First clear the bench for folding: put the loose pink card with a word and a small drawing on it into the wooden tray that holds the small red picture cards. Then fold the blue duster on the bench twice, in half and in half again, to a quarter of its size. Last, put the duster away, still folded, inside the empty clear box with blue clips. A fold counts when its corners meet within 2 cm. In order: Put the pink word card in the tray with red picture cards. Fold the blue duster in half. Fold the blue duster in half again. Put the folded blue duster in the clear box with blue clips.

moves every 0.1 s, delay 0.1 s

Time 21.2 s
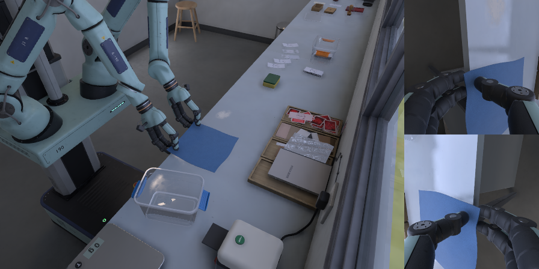C541 R470687443550582472429557541009t500485677i515517678m485517678e397549458 L491687480550582472571442459009t500514677i515483678m485483678e452545527

R499498501t500505500i500495500m500495500 L499498500t500494500i500506500m500505500
R499499500t500505500i500495500m500495500 L499499501t500494500i500506500m500505500
Rt500506500i500495500m500495500 Li500506500m500505500
Ri500495500m500495500 Lt500496499i500506500m500506500
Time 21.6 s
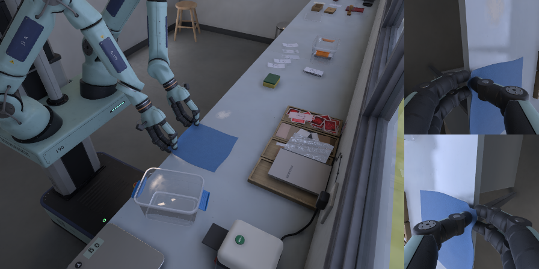C541 R469686443550582472429557541000t500491677i515511678m485511678e396549459 L491686480550582472571443459000t500508677i515489678m485488678e451545527

R500500499500500501500i500495500m500494500 Li500507499m500506499
R501497497500500503500t500502499i500494499m500493499 L503497499502500502500i500507499m500507499
R503493497502500505500t500505497i500496498m500496498 L505493498503500505500t500493497i500505498m500505498
R506490497503500505500t500512495i500492496m500492496 L506491497503500506500t500487494i500509495m500509496
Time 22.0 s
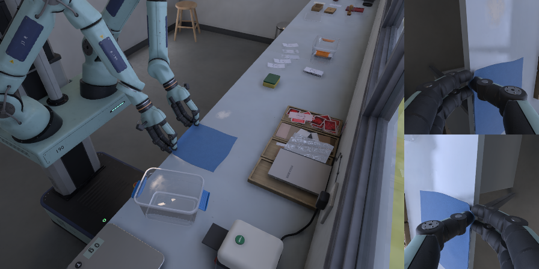C541 R469686442548583472428556541000t500492678i515508679m485509680e396549459 L491686480549583472572444459000t500508678i515492680m485491679e450544527

R508491497503500505500t500517492i500489495m500488494 L506491498504500505500t500488494
R507492496503500505500t500518491i500487494m500486494e502495472 L506491497503500505500i500509496
R506492496504500505500e503495466 L505492496503500506500t500488494i500510496m500509496
R506492497504500506500e505497462 L505493497504500507500t500487494
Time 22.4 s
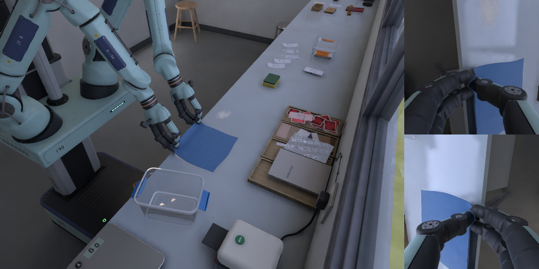C541 R472682441542587475424549543000t500494677i515508679m485508679e395546453 L493682479542587476576452456000t500507677i515492679m485492679e444540525

R506492496503500506500e505499460 L507493495504500506500t500486494i500511496m500510496
R506492495503500506500e505501463 L507494495503500506500t500486493i500511495m500510495
R507492495503500506500e504503467 L506493496503500506500t500485493i500512495m500511495
R509491495504500507500e505505468 L509490495503500506500
